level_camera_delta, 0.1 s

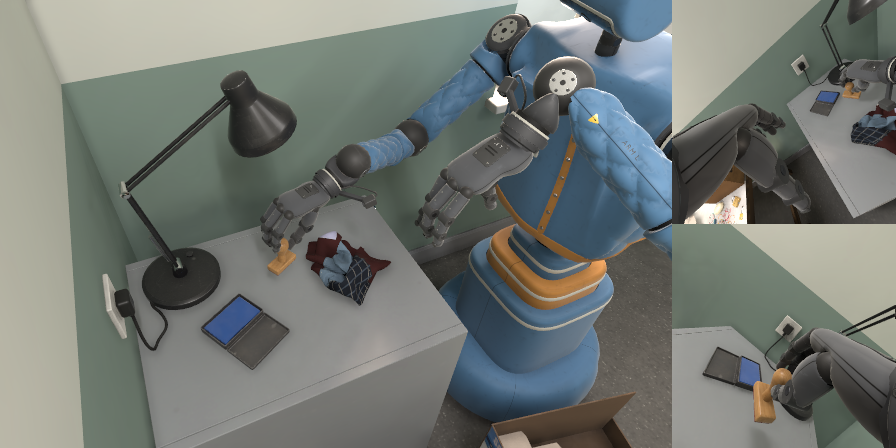R -104 693 661, -41 87 -29, -71 -50 -50, 23, tips 17 27 123, 25 66 125, 6 67 124, -14 61 121. L 189 481 523, 0 100 0, 91 0 41, 96, tips 17 13 122, 29 -106 123, 6 -107 125, -18 -107 121. Camera 824, 0 69 72, 100 -1 0

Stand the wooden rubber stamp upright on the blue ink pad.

R500499500500500500485t503519495i499489497m500494498r500500500 L500516500500500500500
